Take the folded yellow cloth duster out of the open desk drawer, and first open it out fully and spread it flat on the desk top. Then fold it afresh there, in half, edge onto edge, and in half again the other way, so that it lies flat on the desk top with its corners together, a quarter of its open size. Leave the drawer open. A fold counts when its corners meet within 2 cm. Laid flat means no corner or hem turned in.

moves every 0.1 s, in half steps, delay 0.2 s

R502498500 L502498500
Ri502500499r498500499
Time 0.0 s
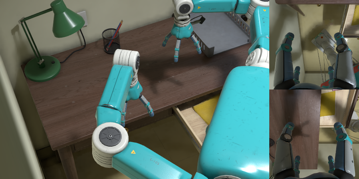C546 R532797588499600500464500407126t500427623i572500623m500572623r428500623e604754592 L483782496500600501536499593126t500573623i573500623m500427623r427500623e474737425

Ri509500496r491500496
Ri512500494r488500494
Ri519500488r481500488
Ri515500490r485500490
Ri511500492r489500492
Ri507500495r493500495
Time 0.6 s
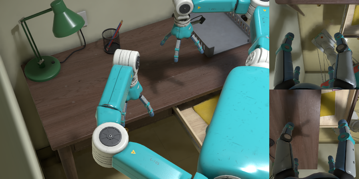C546 R532797588499600500464500407126t500427623i584500618m500572623r416500618e604754592 L483782497500600501536499593126t500573623i573500623m500427623r427500623e474737425

hold
Rt500501500m500499500
R513516487t500509500m500491500
R531548469500498500500t500512500m500488500
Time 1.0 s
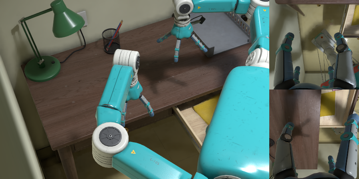C546 R532797588499600500464500407126t500427623i596500609m500572623r404500609e604754592 L483782497500600501536499593126t500573623i573500623m500427623r427500623e474737425

R542566458500496500500t500511500m500489500
R546570453500496500500t500508499m500490499
R544572453500496500500t500506500m500489500
R544572453500496500500t500505500m500489500
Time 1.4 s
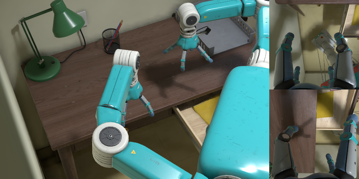C546 R539809581499600500466500406107t500440623i595500610m500560624r405500610e610753591 L483782497500600501536499593126t500573623i573500623m500427623r427500623e474737425

R544570453500496500500t500506500m500488500
R544570453500496500500t500507500m500489500
R546572455500496500500t500508500m500489500
R546574457500494500500t500508500m500488500
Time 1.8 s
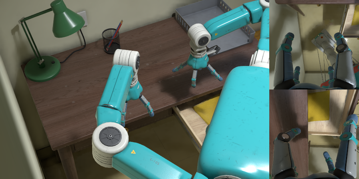C546 R548825571500600500469500405086t500447623i595500610m500547623r405500610e616754589 L483782496500600501536499593126t500573623i573500623m500427623r427500623e474737425

R545576463t500508500m500488500
R541578472498496500500t500507500m500494500
R542582482496496500500t500511500m500494500
R541586492494496501500t500512500
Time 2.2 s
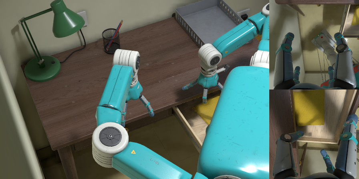C546 R558842562500600500472500404064t500457623i595500610m500534624r405500610e621762587 L483782496500600501536499593126t500573623i573500623m500427623r427500623e474737425

R540586498494496503500t500503499i501500499m500494498r499500499
R538586500494496503500t500511496i499500501m500481493r501500501
R530580499t500503499i501500499m500496499r499500499
R516568498t500511497i499500500m500489496r501500500
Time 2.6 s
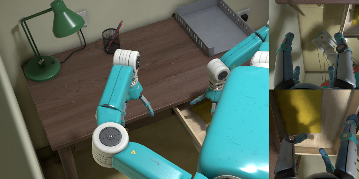C546 R566861560499600495475495403048t500466623i595500610m500528623r405500610e627772584 L483782497500600501536499593126t500573623i573500623m500427623r427500623e474737425

R506552499t500499502i502500498m500509503r498500498
R502538500i503500497r497500497
R500522500i502500498r498500498
R500508500i502500498r498500498
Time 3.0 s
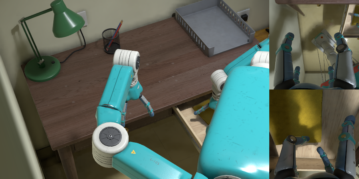C546 R569876560499600494476494403035t500474622i593500612m500522621r407500612e629782579 L483782496500600501536499593126t500573623i573500623m500427623r427500623e474737425

hold
Ri502500498r498500498
Rr496500496
Ri502500498
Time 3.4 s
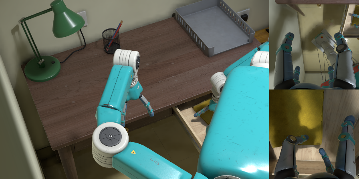C546 R569878560498600494476494403044t500471623i592500612m500528623r408500612e629785578 L483782496500600501536499593126t500573623i573500623m500427623r427500623e474737425

R502496500i502500498
R502494500
Ri503500497
hold
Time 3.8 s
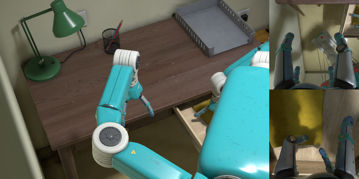C546 R569878560498600494476494403044t500471623i590500614m500529623r408500612e629785578 L483782496500600501536499593126t500573623i573500623m500427623r427500623e474737425

hold
hold
R500502500
R500504502
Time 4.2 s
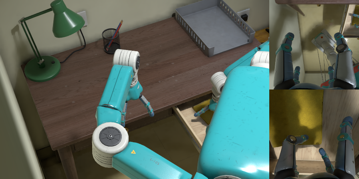C546 R569878560498600494476494403044t500471623i590500614m500529623r408500612e629785578 L483782497500600501536499593126t500573623i573500623m500427623r427500623e474737425

R502506502
R502506502500498500500
R502506502
R500506500
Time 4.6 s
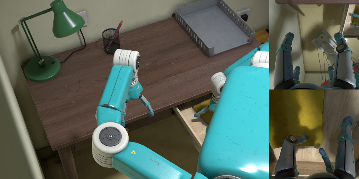C546 R569879561498600494476494403044t500471623i590500614m500529623r408500612e629785578 L483782497500600501536499593126t500573623i573500623m500427623r427500623e474737425

R500506500502500500500
R502506500
R502508500
R500508500
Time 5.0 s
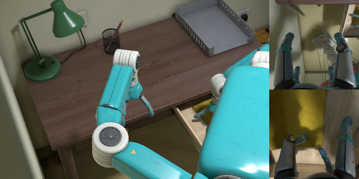C546 R569881561499600495476495403044t500471623i590500614m500529623r408500612e629787577 L483782497500600501536499593126t500573623i573500623m500427623r427500623e474737425

R500506502
R500506500
R500506498
R500506500
